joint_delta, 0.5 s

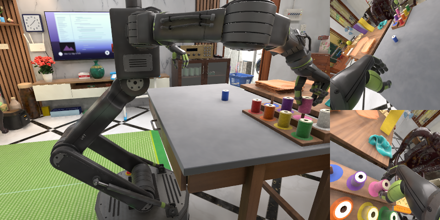R joints 87 58 -95 94 58 -59 55, 579 -328 838, 0 -1 -100, 99 -16 1, 29, tips 15 24 124, 24 68 125, 6 68 125, -10 43 56, -22 41 51. L joints 90 112 -90 131 109 -52 -28, 305 356 894, 7 -6 -100, -76 65 -9, 30, tips 15 -25 124, 21 -69 126, 4 -69 125, -12 -69 122, -28 -72 109. Torso joints 317. Base. Camera -14 -855 1041, 16 93 -33, 98 -18 -2

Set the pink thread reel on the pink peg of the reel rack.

R483498498496486514510485t501508499i500495500m500497499r499500500l500500500 L500500499500500501500499t500500500i500500500m500501500r500501500l500500500 B500500500
